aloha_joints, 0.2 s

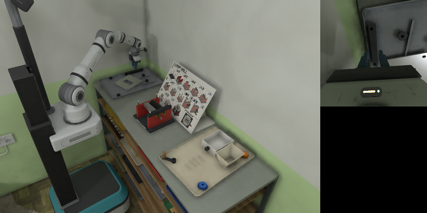R joints -29 55 65 14 54 25, 664 388 70, 1 23 -97, -5 -97 -23, 30. Torso joints 493. Base. Camera -183 -1237 1018, 45 66 -60, 83 -56 0
[-0.512, 0.966, 1.129, 0.240, 0.939, 0.433, 0.27, 0.493, 0.000, 0.000, 0.000]

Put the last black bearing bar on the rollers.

[-0.511, 0.967, 1.128, 0.240, 0.936, 0.432, 0.27, 0.493, 0.000, 0.000, 0.000]
